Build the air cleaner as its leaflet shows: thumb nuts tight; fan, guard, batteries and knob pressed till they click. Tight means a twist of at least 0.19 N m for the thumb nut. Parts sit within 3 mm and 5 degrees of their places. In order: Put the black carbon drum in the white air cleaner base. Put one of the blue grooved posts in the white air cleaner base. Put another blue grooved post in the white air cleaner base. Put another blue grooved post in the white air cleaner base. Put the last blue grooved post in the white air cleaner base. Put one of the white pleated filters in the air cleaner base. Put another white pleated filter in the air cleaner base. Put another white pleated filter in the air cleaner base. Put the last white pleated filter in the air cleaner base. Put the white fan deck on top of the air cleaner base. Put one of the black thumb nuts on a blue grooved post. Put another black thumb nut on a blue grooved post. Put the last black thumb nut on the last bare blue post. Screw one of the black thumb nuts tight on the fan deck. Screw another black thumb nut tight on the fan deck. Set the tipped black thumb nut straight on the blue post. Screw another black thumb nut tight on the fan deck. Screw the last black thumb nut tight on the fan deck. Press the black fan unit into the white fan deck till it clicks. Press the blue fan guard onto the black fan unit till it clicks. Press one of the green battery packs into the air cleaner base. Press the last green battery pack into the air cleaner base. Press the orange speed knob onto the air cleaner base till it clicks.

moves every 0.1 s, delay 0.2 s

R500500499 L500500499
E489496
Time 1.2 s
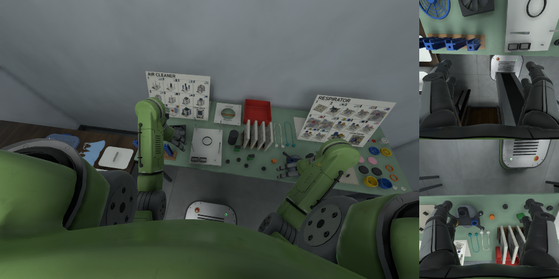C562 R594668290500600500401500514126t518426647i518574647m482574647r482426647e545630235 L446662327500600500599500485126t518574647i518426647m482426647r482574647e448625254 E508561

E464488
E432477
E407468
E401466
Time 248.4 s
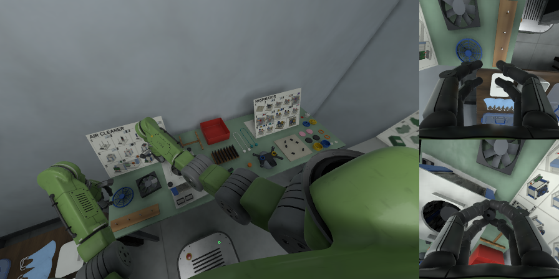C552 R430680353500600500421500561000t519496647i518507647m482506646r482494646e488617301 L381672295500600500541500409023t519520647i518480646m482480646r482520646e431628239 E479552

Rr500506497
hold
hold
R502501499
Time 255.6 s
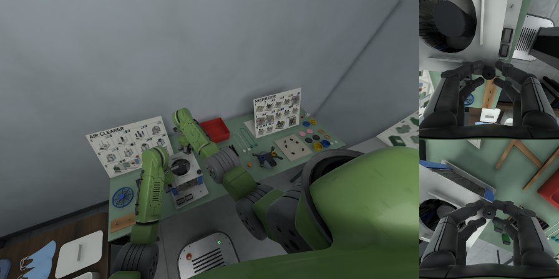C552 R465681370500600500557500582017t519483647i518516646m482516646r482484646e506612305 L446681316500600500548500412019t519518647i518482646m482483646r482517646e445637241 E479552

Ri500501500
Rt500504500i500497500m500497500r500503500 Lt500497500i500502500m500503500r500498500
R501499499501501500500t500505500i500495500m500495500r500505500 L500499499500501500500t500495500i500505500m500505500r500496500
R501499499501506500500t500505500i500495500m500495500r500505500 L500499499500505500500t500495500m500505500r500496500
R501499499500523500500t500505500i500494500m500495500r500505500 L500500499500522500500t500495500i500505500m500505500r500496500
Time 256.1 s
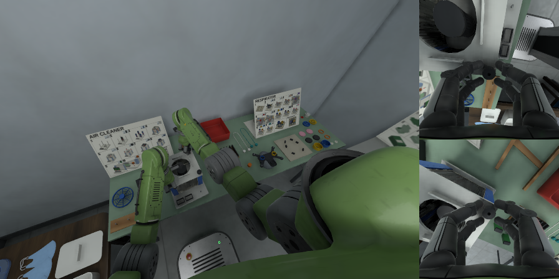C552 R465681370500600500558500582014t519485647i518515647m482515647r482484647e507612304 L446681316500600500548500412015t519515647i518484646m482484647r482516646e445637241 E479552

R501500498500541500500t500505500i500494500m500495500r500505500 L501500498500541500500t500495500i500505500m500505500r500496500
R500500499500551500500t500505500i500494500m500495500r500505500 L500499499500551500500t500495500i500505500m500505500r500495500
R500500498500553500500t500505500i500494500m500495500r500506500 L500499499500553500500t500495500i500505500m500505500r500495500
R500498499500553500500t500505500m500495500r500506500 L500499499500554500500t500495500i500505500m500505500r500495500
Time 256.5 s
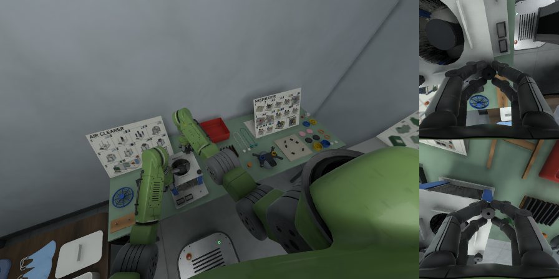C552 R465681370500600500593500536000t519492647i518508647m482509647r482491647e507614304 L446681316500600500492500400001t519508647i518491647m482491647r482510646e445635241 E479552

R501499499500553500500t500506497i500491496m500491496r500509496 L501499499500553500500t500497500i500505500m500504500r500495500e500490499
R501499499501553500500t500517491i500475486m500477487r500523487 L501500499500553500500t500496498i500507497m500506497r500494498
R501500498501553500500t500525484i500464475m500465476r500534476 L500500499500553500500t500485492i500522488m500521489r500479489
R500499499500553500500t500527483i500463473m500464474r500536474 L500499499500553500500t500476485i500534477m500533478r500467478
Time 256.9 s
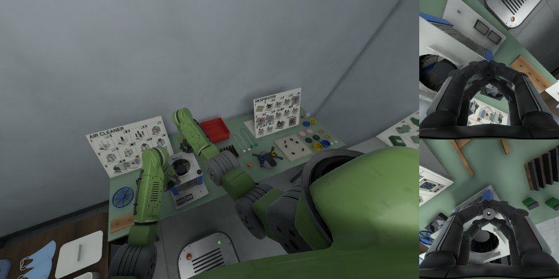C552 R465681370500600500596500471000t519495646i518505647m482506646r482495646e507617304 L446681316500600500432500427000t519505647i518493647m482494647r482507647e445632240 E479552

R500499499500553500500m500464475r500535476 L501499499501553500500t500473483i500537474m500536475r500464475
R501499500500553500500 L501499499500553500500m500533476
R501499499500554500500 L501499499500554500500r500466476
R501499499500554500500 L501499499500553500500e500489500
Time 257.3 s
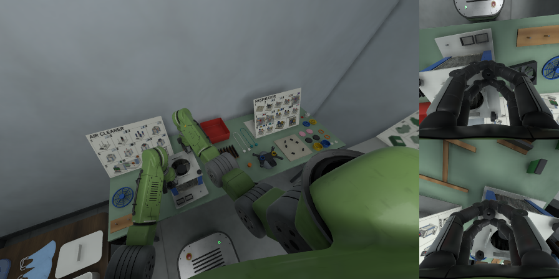C552 R465681370500600500550500413000t519496646i518505646m482505646r482496646e507619304 L446681316500600500400500494000t519503646i518494646m482497645r482505646e445629240 E479552

R501499499500553500500 L501499498500553500500
R501499499500553500500 L501499498500553500500
R501499499501553500500 L501500499500553500500
R501499499501553500500 L500500498501553500500
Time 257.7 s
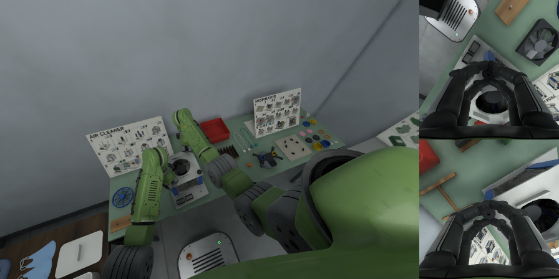C552 R465681369500600500476500403000t519496646i518505646m482505646r482496646e507621304 L446681316500600500424500565000t519503646i518494646m482497645r482506646e445625239 E479552

R501499499500553500500 L500499498501554500500
R501499499500554500500 L500499498500554501500
R501499499500554500500 L500500499500553501500
R500499499500553500500r500534475 L500500499500553500500
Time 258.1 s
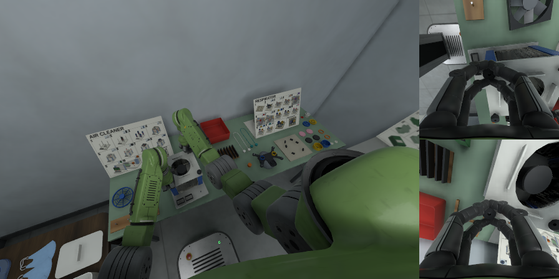C552 R465681370500600500415500447000t519496646i518505646m482505646r482496646e507623304 L446681316500600500490500600000t519503646i518494646m482497645r482506646e445623239 E479552

R501499498500553500500r500533476 L500499499500553500500
R501499499500553500500t499524485i500465475e500501501 L500499499501553500500e500502501
R500499499500553501500 L500499499501553500500
R500499499500553500500i500464474e500500501 L500499499500553500500e500502501
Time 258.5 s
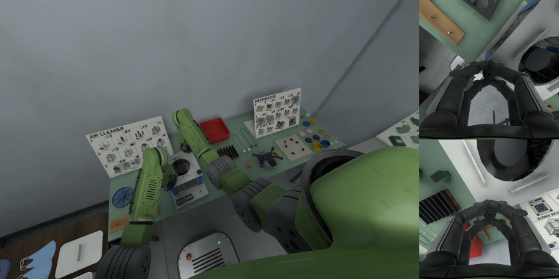C552 R465681370500600500404500529000t519497646i518504646m482505646r482497645e507624304 L446681316500600500568500573000t519503646i518494646m482497645r482506646e445621239 E479552

R501499499500553500500 L501499499500553500500
R501499499500554500500e500499501 L501499499500554500500e500500502
R501499499500550500500e500498501 L501499499500550500500e500503501
R501500499500532500500 L501499499500532500500
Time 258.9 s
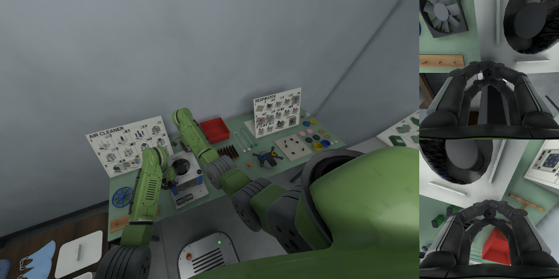C552 R465681370500600500443500582000t519496646i518505647m482505646r482496646e507624305 L446681316500600500599500515000t519503646i518494646m482497645r482506646e445621239 E479552

R501500499501513500500e499504501 L501499499500513500500e500500502
R501499499t500523486i500466477m500467478r500531479 Lt499478486i500534478m500531479r500468479
Rt500520488i500471481m500472482r500527483 Lt499482490i500528484m500525485r500474485
R501499499500496500500i500469480m500470481r500528482 L501499499500496500500t499483490i500527484m500524485
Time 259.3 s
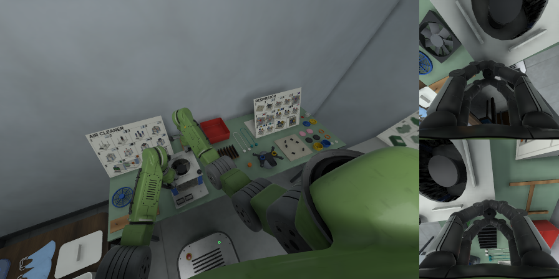C552 R465680370500600500469500595000t519496646i518505647m482505646r482496646e507625304 L446680316500600500599500486000t519503646i518494646m482497646r482506646e445620239 E479552

R501498499500475500500t499513492i500478487m500479488r500519488 L501498499500475500500t500490494i500519489m500516490r500482490
R501497499500452500500t499498498i500497496m500497496r500501497 L500497499500452500500t500504499i500502497m500499498r500499497
R501496499500440500500t499487501i500512500m500511500r500488501 L500496499500440500500t500513500i500490500m500488500r500511500
R501496499500438500500t500487501i500513500m500514501r500486501 L500496498500438501500t500512501i500488501m500487501r500512501
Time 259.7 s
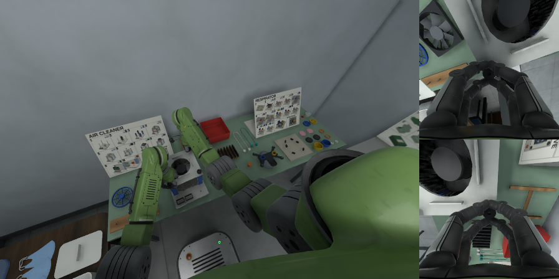C552 R465680370500600500439500579000t519495645i518505646m482504645r482496645e507624304 L446680316501600500598499520000t519506646i518494646m482495646r482506646e445622239 E479552

R501495499500438500500i500511501r500489502 L501496498500438500500
R500496499500437500500 L501497499500438500500
R500498499500438500500 L501498500500438500500
R500499499500438499500 L500499500500438500500
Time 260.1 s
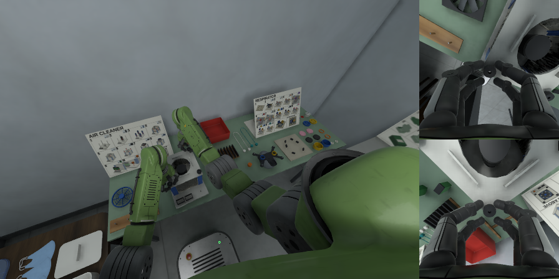C552 R465678370500600501400500502019t519483646i518517646m482518646r482483647e507622304 L445678316501600500546500589018t519517647i518483647m482483646r482518647e445626239 E479552

R501499499500437499500 L500499499500437500500
R500499499500437500500 L500500499500438500500
R501499498500438500500 L501500499500438500500
R501499498500438500500 L501499499500438500500
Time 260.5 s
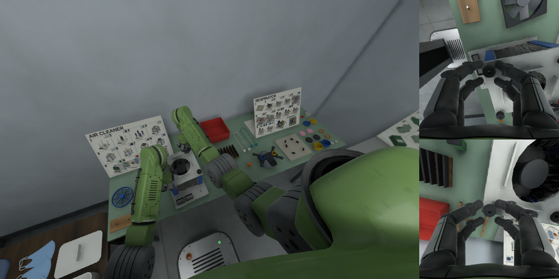C552 R465678370500600500436500423020t519483646i518518647m482518646r482482647e507620304 L445678316500600500460500592019t519517647i518482647m482482647r482518647e445630240 E479552

R500499499500438500500 L501499499500437500500
R500499499500438500500 L500499499500437500500
R501499499500437500500 L500500499500438500500e500505503
R501500499500437500500 L500500499500438500500
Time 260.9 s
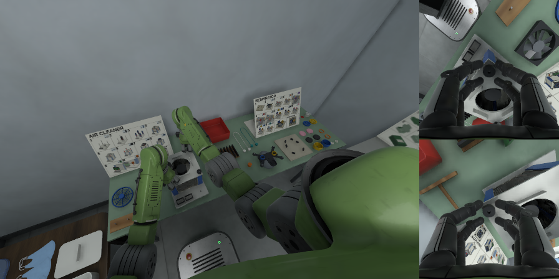C552 R465678370500600500519500402020t519483646i518518647m482518646r482482647e507617304 L446678316500600501403500526019t519517647i518482647m482482647r482518647e445634241 E479552

R500501499500438500500 L501501499500438499500
R501502498500438500500 L501502499500438499500
R501502499500438500500 L500502499500438500500
R501502499500438500500 L500503499500438500500
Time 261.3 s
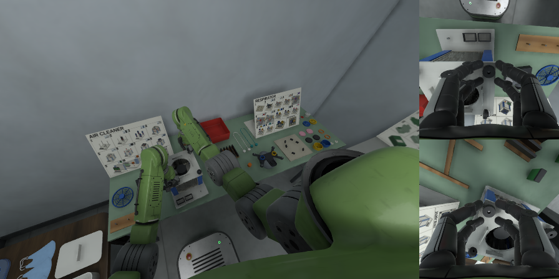C552 R465679370500600500588500453020t519483646i518518647m482518646r482482647e507615304 L446679316500600500419500441019t519517647i518482647m482482647r482518647e445637242 E479552

R500502499501438500500 L500503499500438500500
R500502499500438500500 L500502499500438500500
R500501499500441500500 L501501499500441500500
R500499499500448501500 L501500499500448500500
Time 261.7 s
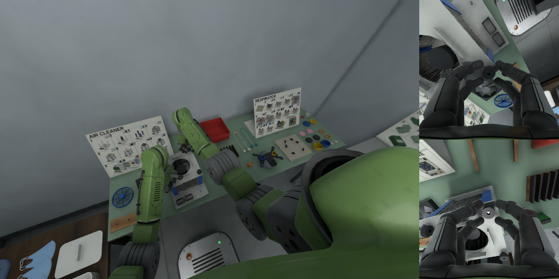C552 R465681370501600500587499549020t519483646i518518647m482518646r482482647e507613304 L445681316500600500505500400019t519517647i518482647m482482647r482518647e445641243 E479552

R501499498500464501500 L500500499501465500500
R501499499500481500500 L500500499501481500500
R501500499500493500500 L500499499500493500500
R500499499500498500500 L500499499500498500500
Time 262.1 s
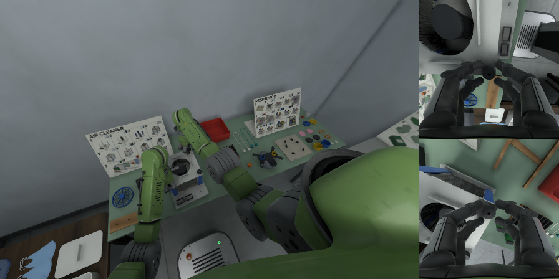C552 R465681370500600500559500581020t519483646i518518647m482518646r482482647e507611304 L446681316500600500547500412019t519517647i518482647m482482647r482518647e445643243 E479552

hold
L501499499
hold
hold
R501499499500501500500t500502501i500497500m500498500r500504500 L500499499500501500500t500496500i500503500m500503500r500497500
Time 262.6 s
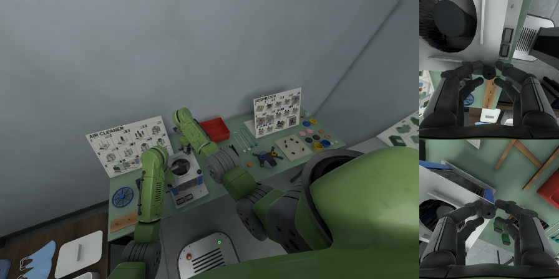C552 R465681370500600500557500582020t519483646i518518647m482518646r482482647e507611304 L446681316500600500548500412019t519517647i518482647m482482647r482518647e445643243 E479552

R501499499500505500500t500504501i500495500m500495500r500506500 L500499499500505500500t500494500i500505500m500505500r500495500
R501499499500523500500t500505500i500495500 L500500499500523500500t500494500i500505500r500495500
R501499499500542500500t500506500i500495500m500495500r500506500 L501500499500542500500t500494500i500506500m500505500r500495500
R501500499500552500500t500506500i500495500m500495500r500506500 L500499499500552500500t500494500i500506500m500505500r500495500
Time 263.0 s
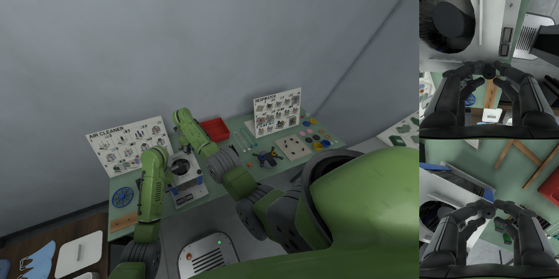C552 R465681370500600500574500568011t519487647i518514647m482514646r482487647e507611304 L445681316500600500528500404008t519511647i518487647m482486647r482514647e445643243 E479552

R501500499500554500500t500505500i500495500m500495500r500506500 L500499499500554500500t500494500i500506500m500505500r500495500
R500499499501554500500t500506500i500495500m500495500r500506500 L500499499500554500500i500506500m500505500r500495500e500490498
R500499499501554500500i500495500m500495500 L501500498500554500500m500505500r500495500
R500499499500554500500i500495500m500495500 L501499499500554500500t500494497i500508496m500506497r500493497
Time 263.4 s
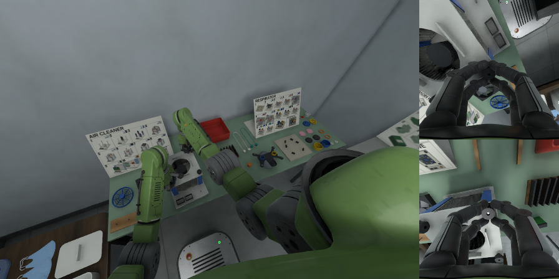C552 R465681370500600500600500498000t519494647i518508647m482509647r482494647e507615304 L445681316500600500454500411000t519506647i518492648m482492647r482508647e445641242 E479552

R500499499500555500500t500511495i500485493m500486494r500515493 L500500499500554500500t500484492i500522488m500520489r500480489
R501499499500555500500t500515492i500479489m500480489r500521488 L501499499500554500500t500476485i500534477m500531479r500468478
R501500499500554500500t500528482i500463473m500463474r500539472 L501499499500554500500t499473483i500537474m500534476r500465475
R501499499500554500500t499521488i500471482m500471482r500528481 L501499499501555501500t499476484m500533477r500466476
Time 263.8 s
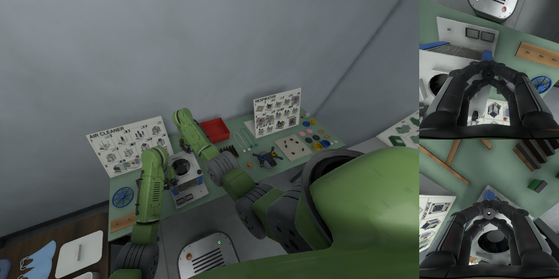C552 R465681370500600500576500435000t519495647i518506647m482507647r482496647e507617304 L446681316500600500408500460000t519502646i518496646m482495645r482505646e445638241 E479552

R501499499500554500500t499522486i500468479m500469480r500530479 L501499499501555500500
R501499500500554500500t500526483i500464474m500464474r500536473 L501499499500554500500t500475484r500467477
R501499500500554500500t500522486i500468479m500468479r500531479 L500499498500554500500t500476484
R501498500500554500500t500521487 L501499498500554501500
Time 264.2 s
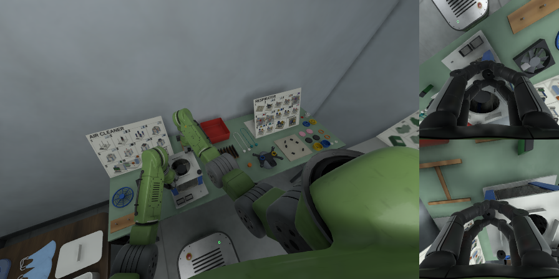C552 R465681370500600500509500400000t518498646i518504646m482506646r482497646e507620304 L446681317500600500407500536000t519502646i518495646m482497644r482504645e445635241 E479552

R501499499500554500500t500522486i500468478m500467478r500532477 L501500498500554501500m500531479
R501499498500555500500i500468478m500468478 L501500498500554500500
R501498498500555499500t500524485i500467477m500467477r500532476 L500499498500554500500
R501499499500554500500t499525484i500466476m500465476r500533475 L500499499500554500500m500531478
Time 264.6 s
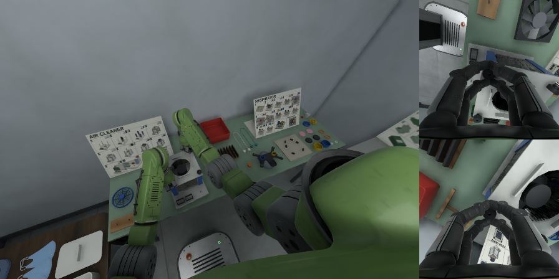C552 R465681370500600500437500423000t519497646i518504646m482505646r482498646e507622304 L446681316500600500459500591000t519503646i518494646m482497645r482506646e445632240 E479552

R501499499500554500500t499524485i500467477m500467477r500532477 L500499500501555500500
R501499499500554500500t499523485i500468478m500468478r500530478 L500499499501555500500
R501499499500554500500 L500499499500554500500e500489499
R501499499500555500500t500526484i500465476m500465476r500532476 L500499499500554500500
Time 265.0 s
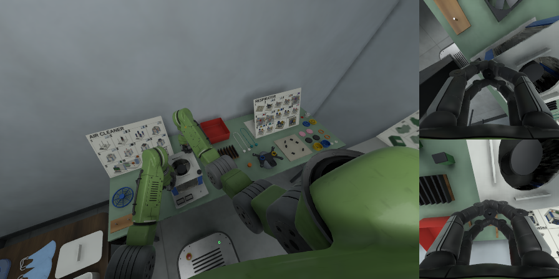C552 R465681370500600500400500499000t519496646i518505646m482506646r482498645e507624305 L446681316500600500544500590000t519503646i518494646m482497645r482506646e445629239 E479552

R500499499500555500500t500526483i500465475m500464475r500533475 L500499499500554500500
R500499499500554500500 L501499499500554500500
R500499499501554500500 L501499499500554500500
R501500499501554500500 L501500499501554500500
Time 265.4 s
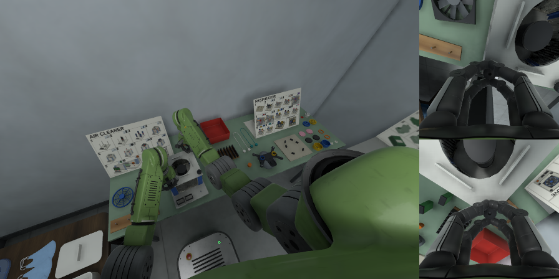C552 R465681370500600500421500562000t519496646i518505646m482507646r482498646e507625305 L446681316500600500590500543000t519502645i518496646m482498644r482505646e445625239 E479552

R501499499500551500500 L501500499501551500500
R501499499500533500500 L501499499500533500500
R501499500500513500500 L501499499500513500500t499476484r500465475
Rt499524485i500468478m500467478r500531478 Lt499479486i500534477m500527482r500468478
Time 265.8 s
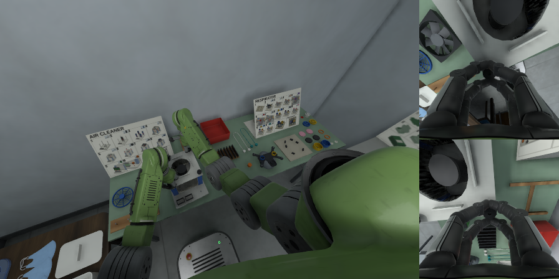C552 R465681370500600500476500597000t519496646i518505646m482507646r482498646e507626305 L446681317500600500598500479000t519502645i518494647m482498644r482506646e445623239 E479552

Rt499518490i500476486m500475486r500524486 L501500499500500500500t499483491i500528484m500521488r500474484
Lt499482490i500528483r500473484
R501499499500496500500t500519489i500474484m500473484r500525484 L501500499500496500500i500528483r500473484
R501498499500477500500t500512493i500483490m500481490r500516490 L500498499500476500500t500489493i500519488m500513492r500481489
R501497499500455500500t500498498i500499497m500498497r500499497 L500497499500455500500t500504498i500502496m500497499r500498496
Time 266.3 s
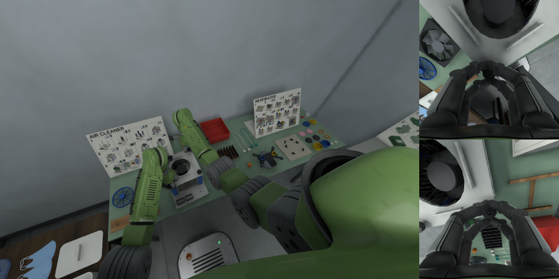C552 R465681370500600500476500597000t519495647i518505646m482507647r482497646e507626305 L446681317500600500598500478000t519503646i518493647m482498644r482507647e445623239 E479552

R501496499500443500500t500488500i500511500m500510500r500487500 L501496499500444500500t500515501i500488500m500486502r500510499
R501495499500441500500t500488500i500512501m500511500r500487501 L501496498500441500500t500514502i500487502m500486503r500511501
R501496498500441500500t500491501i500511502r500489502 L501496498500441500500
R501497498500441500500i500505501 L500497499500441500500i500495501m500495501
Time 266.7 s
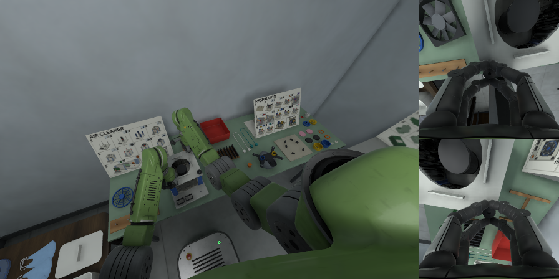C552 R465680370500600500418500557012t519486646i518513646m482513646r482487646e507625304 L446680316500600500588500548011t519515646i518487646m482487646r482513646e445625239 E479552

R500498499500441500500 L500497500500441500500t500501500
R500499500500441500500 L500499500500440500500
R500499499500441500500 L500499500500441500500
R501499499500441500500e500491501 L501500499500441500500
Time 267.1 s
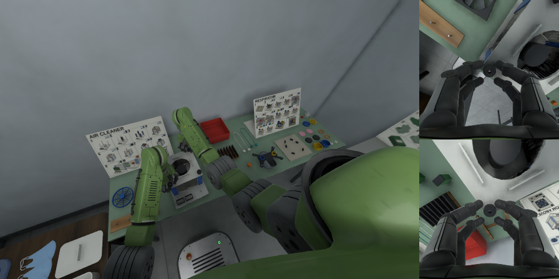C552 R465679370500600501401500487020t519482647i518518647m482518646r482482647e507623305 L446679316500600500532499595019t519518647i518482647m482482647r482518647e445629240 E479552

R501499499500441500500 L501499499500441500500
R501499498500441500500 L501499498500441500500
R500499498500441500500 L500499499500441500500
R500499499500441500500 L500500499500441500500
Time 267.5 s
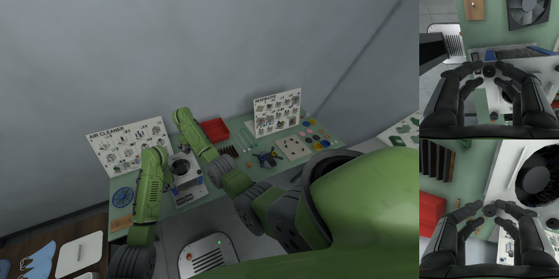C552 R465679370500600500444500417020t519482647i518518647m482518646r482482647e507621304 L446679316500600501450499587020t519518647i518482647m482482647r482518647e445633240 E479552

R500499499500440500500 L500500500500441500500
R501499499500441500500 L501500499500441499500
R501499499500441500500 L501499499500441499500
R501499499500441500500 L500499499500441500500e500504503
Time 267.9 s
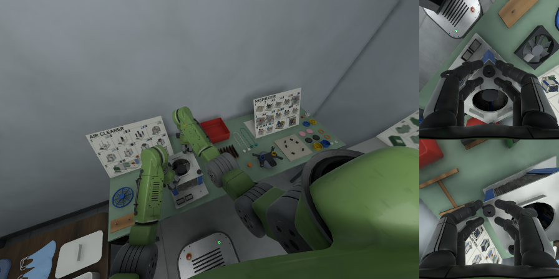C552 R465679370500600500525500403020t519482647i518518647m482518646r482482647e507618304 L446679316499600501402499520020t519518647i518482647m482482647r482518647e445636241 E479552

R500500499501441500500 L500501499500441500500
R500502498501441500500 L500502499500441500500
R501503499500441500500 L500503499500441500500
R501503499500441500500 L501503499500441499500
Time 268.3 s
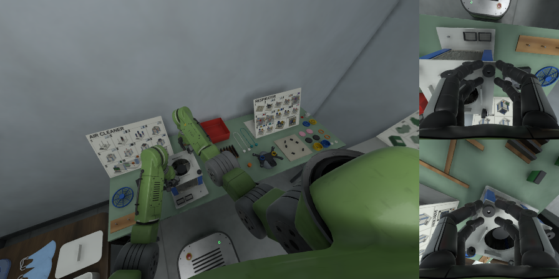C552 R465680370500600500589500455020t519482647i518518647m482518646r482482647e507616304 L446680316500600500420500440020t519518647i518482647m482482647r482518647e445639242 E479552

R500501500500441500500 L501503499500441499500
R500502498500441500500 L500502499500442500500
R500500499500444500500 L500501499500444500500
R501501498500450500500e499491502 L500500499500450500500
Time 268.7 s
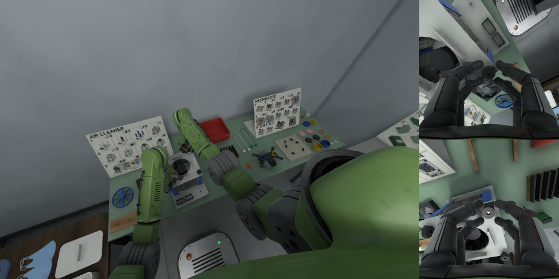C552 R465681370500600500589500546020t519482647i518518647m482518646r482482647e507613304 L446681316500600500502500400020t519518647i518482647m482482647r482518647e445642243 E479552

R501499499500466500500 L501499499500466500500
R501499499500482500500 L500499499500483500500
L500499499500494500500
R500499499500498500500 L500500499500498500500
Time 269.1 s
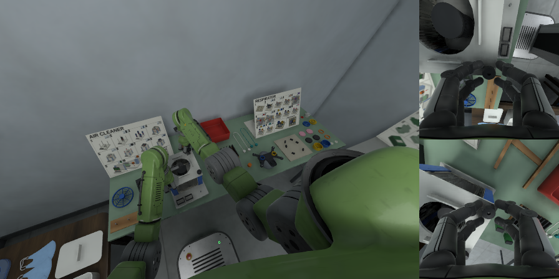C552 R465681370500600500554500584020t519482647i518518647m482518646r482482647e507611304 L446681316500600500551500414020t519518647i518482647m482482647r482518647e445644243 E479552

hold
L501499499
hold
hold
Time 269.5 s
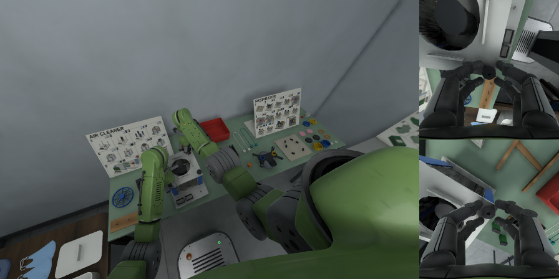C552 R465681370500600500553500585020t519482647i518518647m482518646r482482647e507611305 L446681316500600500553500415020t519518647i518482647m482482647r482518647e445644243 E479552

R501499499500501500500t500503500i500497500m500498500r500503500 L500499499500501500500t500496500i500503500m500503500r500496500
R501499499500506500500t500505500i500495500m500496500r500505500 L500499499500505500500t500494500i500505500m500506500r500494500
R501499499500522500500t500505500i500495500r500505500 L500499499500522500500t500494500i500505500r500494500
R501499499500539500500t500505500i500495500m500496500r500505500 L501500499501540500500t500494500i500505500m500506500r500494500
R501499499501549500500t500505500i500495500m500496500r500505500 L501499499501549500500t500494500i500505500m500506500r500494500
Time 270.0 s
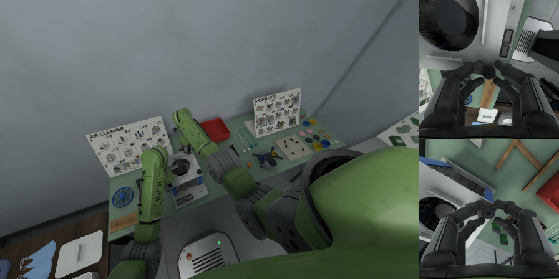C552 R465681370500600500558500581013t519486647i518515647m482515646r482485647e507611305 L446681316500600500548500412012t519514647i518485647m482485647r482514647e445644243 E479552

R501500498501551500500t500505500i500495500m500496500r500505500 L500499498500551500500t500494500i500505500m500506500r500494500
R500500498500551500500t500505500i500494500m500496500r500505500 L500499499500551501500t500495500i500505500m500506500r500494500
R500499499500551500500t500505500i500494500m500496500r500506500 L500500499500551501500i500505500
R501499499500551500500m500496501 L501500499500551500500t500493497i500509496m500510496r500490495
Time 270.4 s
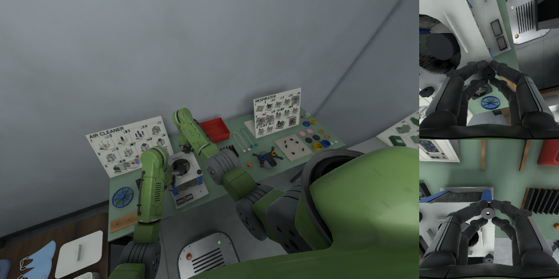C552 R465681370500600500599500517000t519492647i518508647m482510646r482492647e507614304 L445681316500600500472500404000t519506647i518491647m482492647r482507648e445642243 E479552

R501499499501551500500i500497499m500496500r500501499 L501500499500551500500t499489494i500517492m500517491r500483491
R501499499501551500500t500506497i500490496m500493497r500508497 L500499499500551500500t499484491i500523487m500524486r500476486e500490499
R500500499500551500500t500514493i500480490m500483491r500518491 L501499499500551500500t500476485i500534478m500534477r500466477
R500499500500551500500t500524486i500467478m500470480r500531480 L501499499500551500500t500475483i500537474m500536474r500463473
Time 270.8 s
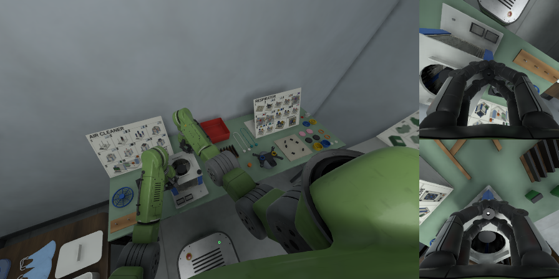C552 R465681370500600500589500455000t519494647i518507648m482508647r482494647e507617304 L446681316500600500420500440000t519504646i518493647m482494647r482505647e445639242 E479552

R501499500500551500500t499526484i500463474m500465477r500534476 L501499499500551500500t500475484i500536475
R501499500501551500500t499527483i500462472m500464475r500535474 L501499499500550500500
R501499500501551500500i500462473r500534475 L501499498500550501500
R501498500500551500500t500520487i500470479m500469480r500530480 L501499498501551501500
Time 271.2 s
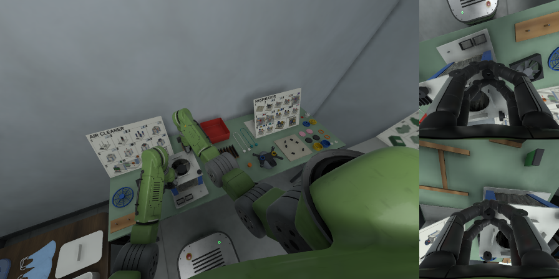C552 R465682369500600500528500404000t518498646i518503646m482507646r482498646e507619304 L446681316500600500402500518000t519503646i518493646m482496646r482505647e445636241 E479552

R502498500500551500500i500469479r500529480 L501499498500552500500
R502499499500551500500t500521487i500468478r500530479 L501500499500551500500
R502499499501551500500t500523485i500465475m500466477r500532477 L501500498500551500500
R502499499500552500500t500524485i500464475 L501499498500551500500
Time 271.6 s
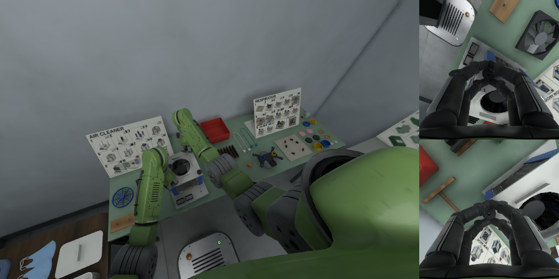C552 R465681369500600500457500410000t518497646i518505647m482507646r482498646e507621304 L446681316500600500439500579000t519503646i518493646m482496646r482505647e445634240 E479552

R502499499500552500500i500463474r500533476 L501499498500551500500
R502499499500551500500i500463474 L500499498500551500500
R501499499500551500500t500523485i500464475m500467478r500532477 L500499499501551500500
R501499499500551500500 L500499500501551500500m500533476
